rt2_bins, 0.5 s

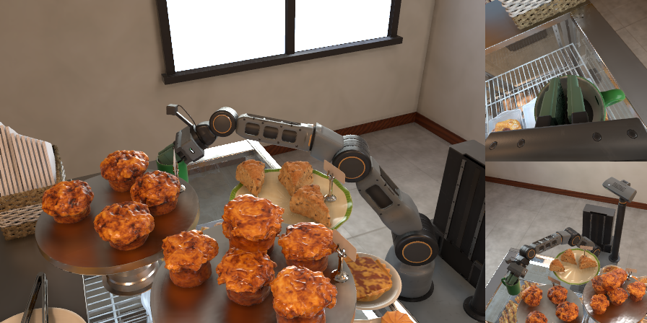R 661 -307 96, 83 -25 -50, -29 -96 0, 8. Camera 824 757 711, -29 -81 -52, -93 36 -4

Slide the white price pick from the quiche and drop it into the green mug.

0 122 130 143 128 128 128 231
